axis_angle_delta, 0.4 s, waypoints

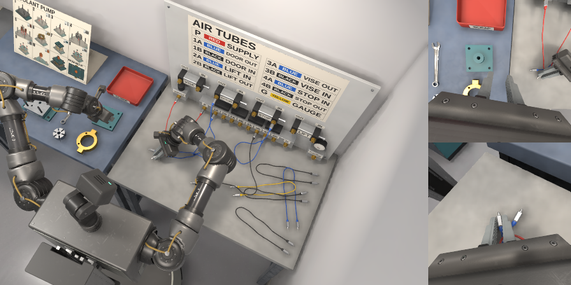R 484 24 24, -45 44 -78, 70 71 0, 12. L 496 240 201, 34 -7 -94, -20 -98 0, 28. Base. Camera -132 -440 1692, 42 14 -90, 40 -92 5

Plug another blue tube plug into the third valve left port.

right position: -3.6 -8.4 2.8; rotation: 0.01 0.00 -1.00 24.4; gripper: 0.0
left position: 0.0 -0.1 0.0
base: 0.0 0.0 0.0
